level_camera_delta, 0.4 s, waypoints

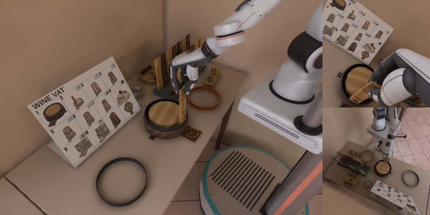R 85 539 684, -1 100 -4, -81 2 59, 8, tips 21 49 177, 34 78 178, 9 79 178, -14 61 79, -31 59 72. Camera 1533, 0 68 73, 100 0 0

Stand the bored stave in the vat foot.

R499501499500500500514t500492500i501514501m500508500r500499502l501498503
